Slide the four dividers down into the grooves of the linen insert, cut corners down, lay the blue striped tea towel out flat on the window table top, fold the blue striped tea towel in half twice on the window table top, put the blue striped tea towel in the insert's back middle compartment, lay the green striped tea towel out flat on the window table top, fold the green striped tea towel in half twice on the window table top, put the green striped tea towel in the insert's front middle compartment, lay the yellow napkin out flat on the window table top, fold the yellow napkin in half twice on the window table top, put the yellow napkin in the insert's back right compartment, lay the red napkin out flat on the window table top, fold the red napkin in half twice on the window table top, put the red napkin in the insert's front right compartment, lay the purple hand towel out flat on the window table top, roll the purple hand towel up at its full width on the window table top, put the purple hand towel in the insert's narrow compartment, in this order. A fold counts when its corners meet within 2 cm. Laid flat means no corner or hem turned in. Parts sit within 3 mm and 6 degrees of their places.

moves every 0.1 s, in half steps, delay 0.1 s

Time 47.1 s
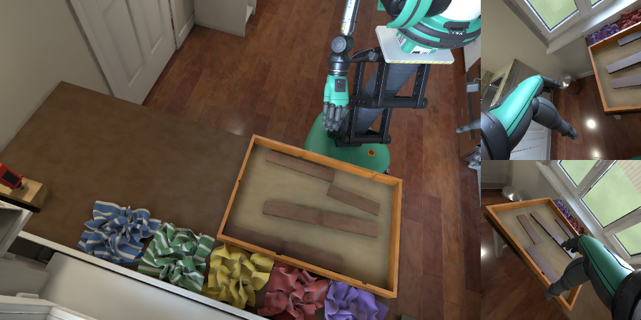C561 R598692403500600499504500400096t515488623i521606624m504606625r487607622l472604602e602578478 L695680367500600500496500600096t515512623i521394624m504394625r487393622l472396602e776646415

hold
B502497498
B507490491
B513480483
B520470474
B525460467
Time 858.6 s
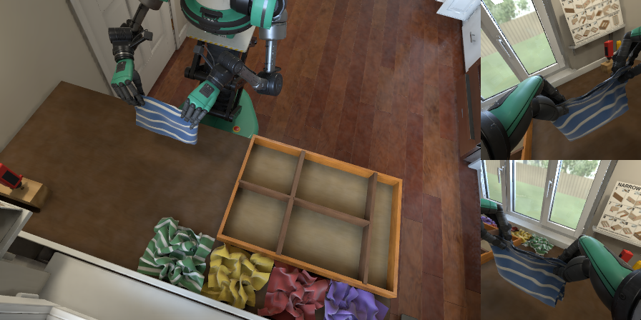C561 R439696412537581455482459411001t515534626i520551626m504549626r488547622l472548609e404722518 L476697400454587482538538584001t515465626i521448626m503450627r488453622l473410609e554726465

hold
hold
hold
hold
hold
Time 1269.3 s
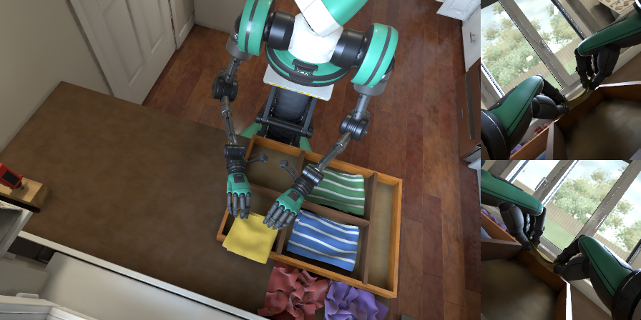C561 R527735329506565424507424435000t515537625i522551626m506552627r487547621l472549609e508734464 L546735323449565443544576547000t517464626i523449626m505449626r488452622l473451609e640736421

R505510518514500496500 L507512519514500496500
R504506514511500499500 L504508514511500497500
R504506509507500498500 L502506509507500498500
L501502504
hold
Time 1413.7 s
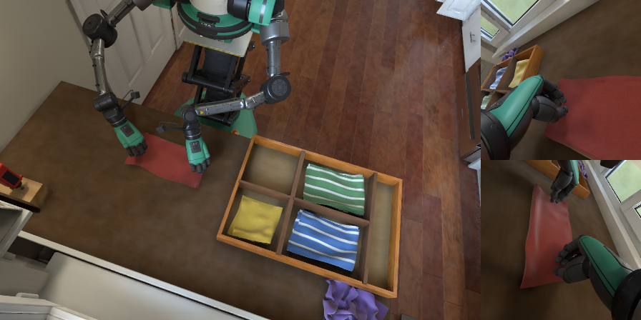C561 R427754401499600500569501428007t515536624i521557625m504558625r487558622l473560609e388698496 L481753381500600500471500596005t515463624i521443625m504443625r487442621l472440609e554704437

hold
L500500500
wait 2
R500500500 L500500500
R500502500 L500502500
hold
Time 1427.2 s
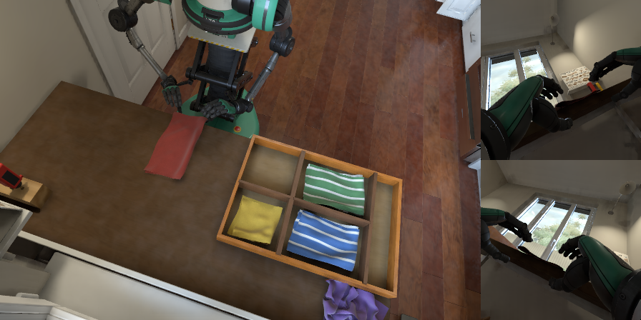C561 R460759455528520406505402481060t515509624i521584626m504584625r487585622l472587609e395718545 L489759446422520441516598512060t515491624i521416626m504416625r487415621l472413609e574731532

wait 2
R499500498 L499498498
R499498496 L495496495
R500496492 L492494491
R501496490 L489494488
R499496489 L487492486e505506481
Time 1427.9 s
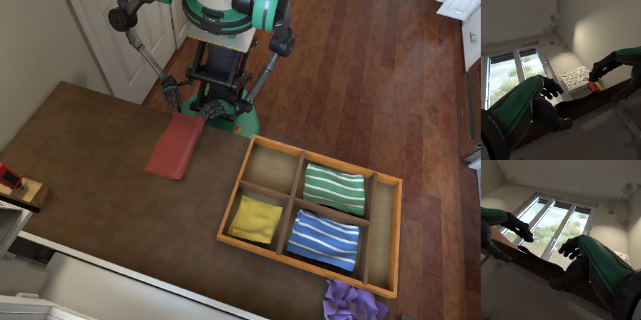C561 R460759454528520406506402481060t515509624i521584626m504584625r487585622l472587609e395718544 L488758445422520441517598512060t515491624i521416626m504416625r487415621l472413609e574731531

R499496489 L486492484e509506476
R499496489500498500500 L486490484e504506480
R499496487 L487490486e495504488
R500498485 L487488488e494504492
R501496484 L489486488498502499500e495502495
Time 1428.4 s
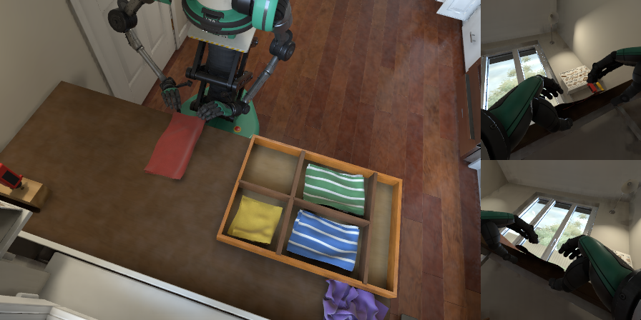C561 R459758451528520406506402481060t515509624i521584626m504584625r487585622l472587609e395718543 L484756441422520441516598512060t515491624i521416626m504416625r487415621l472413609e574733526

R501496482 L494482492e501500498
R501492482 L499478496500500500500e506498502
R500494485 L501478498
R500494492 L500482500
R499494496 L500488500
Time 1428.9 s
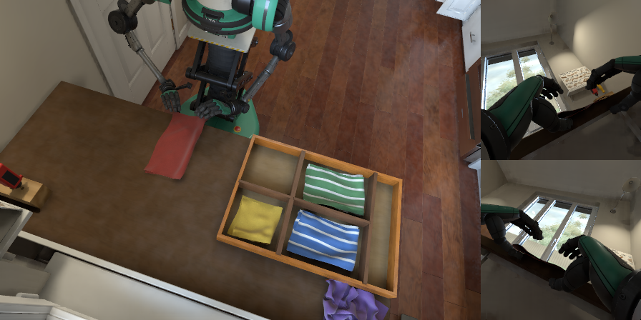C561 R459757447528520406506402481060t515509624i521584626m504584625r487585622l472587609e396719541 L483751440421520442517598511060t515491624i521416626m504416625r487415621l472413609e574733526

R501494498 L500492500
R501496498
hold
hold
hold
L500502500t500494500i500504500m500505500r500505500l500507500
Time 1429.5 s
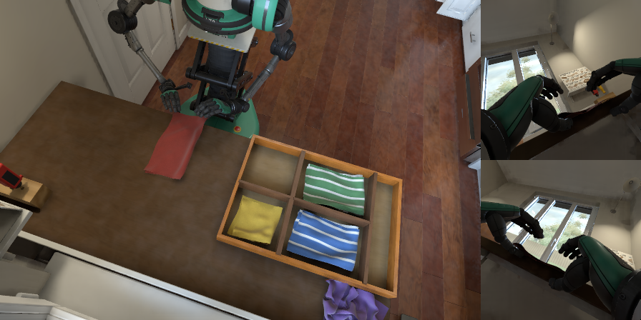C561 R460756446528520406506402481060t515509624i521584626m504584625r487585622l472587609e395718541 L483750440421520441517598511060t515491624i521416626m504416625r487415621l472413609e575732527

L502506501
L502508501t500494500i500504500m500505500r500505500l500506500
L502508501t500496500i500505500m500505500r500505500l500507500
L502508501t500496500i500505500m500505500r500505500l500507500
L501508502t500496500i500506500m500505500r500505500l500506500
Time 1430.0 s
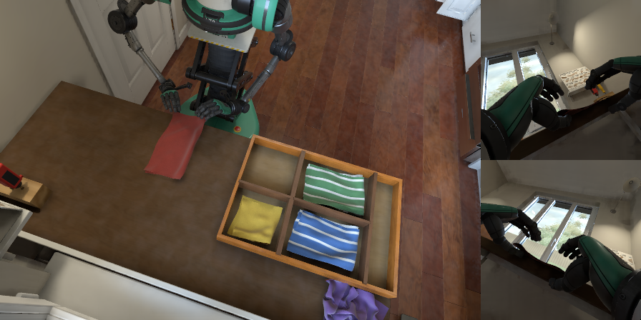C561 R460756446528520406506402481060t515509624i521584626m504584625r487585622l472587609e395718541 L483752440421520441517598511045t515483624i521423626m504423625r487422622l472424609e574732526

L502508501t500496500i500506500m500505500r500505500l500506500
L502508501t500496500i500506500m500505500r500505500l500505500
L502508501t500496500i500507500m500505500r500505500l500505500
L502510501t500496500i500507500m500505500r500505500l500505500
L502510501t500496500i500507500m500505500r500505500l500505500
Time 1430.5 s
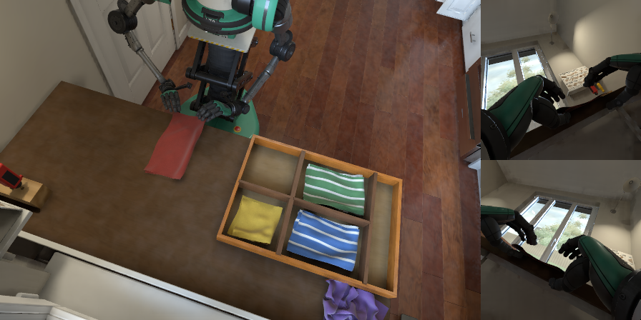C561 R460756446528520406506402481060t515509624i521584626m504584625r487585622l472587609e395718541 L484754440421520441517598511029t515477624i521434626m504432625r487431622l472433609e574733526

L500508500t500495500i500507499m500505500r500505500l500505500
L500508500t500495500i500507499m500505500r500505500l500505500
L499506502t500495500i500506500m500505500r500505500l500504500
L502504501t500495500i500504500m500505500r500505500l500504500
Lt500495500i500505500m500505500r500505500l500504500
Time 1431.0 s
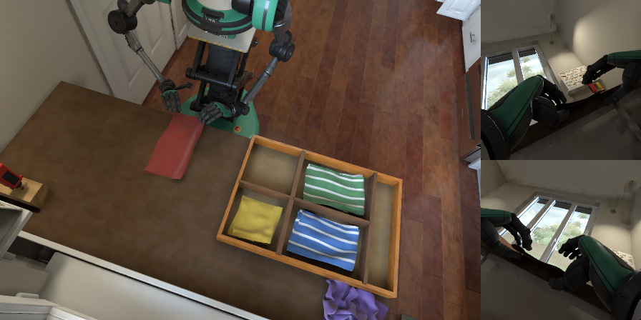C561 R460756446528520406506402481060t515509624i521584626m504584625r487585622l472587609e395718541 L484756440422520441517598511014t515471624i521443626m504439625r487439622l472440609e573733525

L500500500t500495500i500505500m500505500r500505500l500505500
Lt500495500i500505500m500505500r500505500l500505500
Lt500495500i500506499m500505500r500505500l500505500
Lt500495500i500505499m500505500r500505500l500505500
Lt500494500m500506500r500505500l500504500
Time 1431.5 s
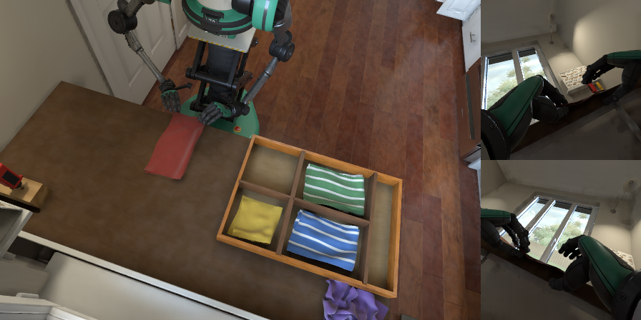C561 R460756446528520406506402481060t515509624i521584626m504584625r487585622l472587609e395718541 L484756440421520441517598511001t515464625i521449626m504447626r487447622l472448609e573733525

Lt500492500m500506500r500506500
Lt500490497i499506498m501503498
Lt502478492i499512495m501507496
Lt503468486i498517492m501510494
Lt503466484i497519491
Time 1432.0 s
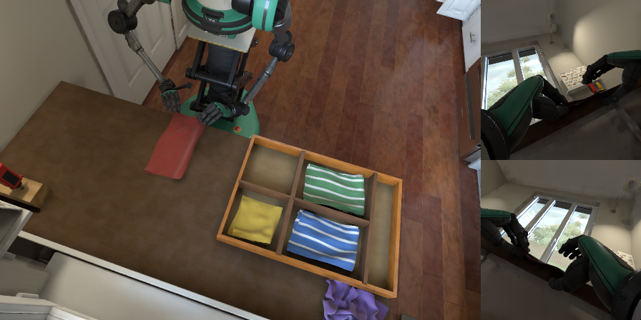C561 R460756446528520406506402481060t515509624i521584626m504584625r487585622l472587609e395718541 L484756440421520441517598511000t516463626i522450626m503449626r487452622l472451609e573733525

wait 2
L501500502
L501500504
L501500504
L500500506
L502500509
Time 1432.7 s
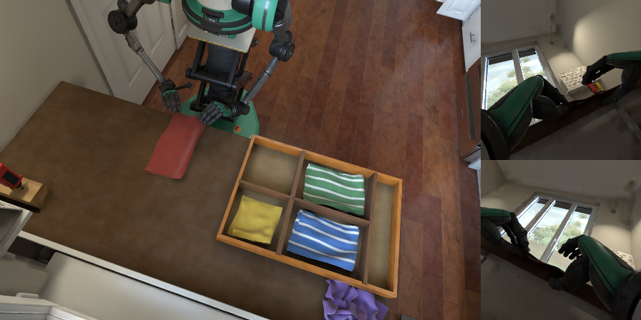C561 R460756446528520406506402481060t515509624i521584626m504584625r487585622l472587609e395718541 L484756441421520441517598511000t515462625i522449626m502449626r487452622l472451609e574733526

L502500509
L502502507
L501502504
L501502502502500499500
hold
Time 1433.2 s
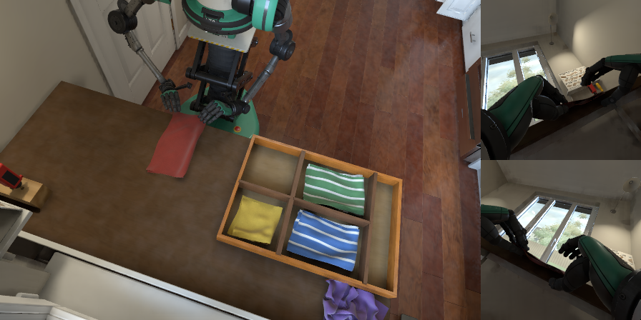C561 R460756446528520406506402481060t515509624i521584626m504584625r487585622l472587609e395718541 L484756442421520441517598511000t515462625i522449626m502449626r487452622l472451609e574732527

Lm502511495
hold
hold
R500496500
R500492500 L500500500
R501486498
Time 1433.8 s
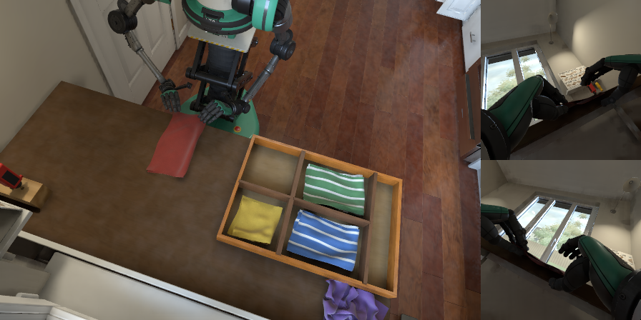C561 R460755447528520406506402481060t515509624i521584626m504584625r487585622l472587609e395718541 L484756443422521442517598512000t515463626i522450626m502449627r487452622l472451609e574732527

R499484498
R501480498
R501480498
R501482498500502500500
R500488500
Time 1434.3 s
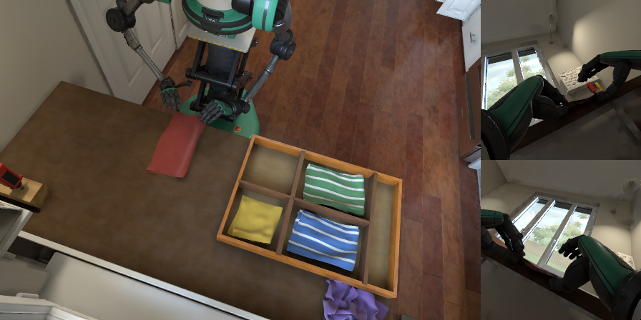C561 R460751446528520406506402481060t515509624i521584626m504584625r487585622l472587609e393716542 L484756443422521442517598512000t515463626i522450626m502449627r487452622l472451609e574732527

hold
hold
hold
R500502500t500506500i500496500m500496500r500496500l500496500
R500506500m500495500r500495500l500495500
R500508500t500505500i500495500m500495500r500495500l500496500
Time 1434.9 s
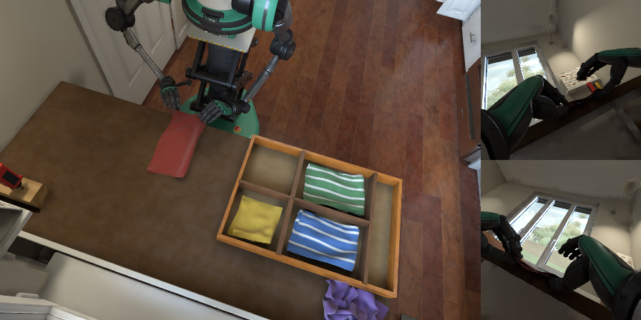C561 R460750446528520406506402481055t515512624i521582626m504582625r487583622l473584609e393716542 L484756443422521442517598512000t515463626i522450626m502449627r487452622l472451609e574732527

R500508500t500504500i500495500m500495500r500495500l500496500
R500506500t500504500i500495500m500495500r500495500l500496500
R500508500i500495500m500495500r500495500l500496500
R500508500t499504500i500494500m500495500r500494500l500496500
R498508499500498500500t499504500i500494500m500495500r500494500l500496500
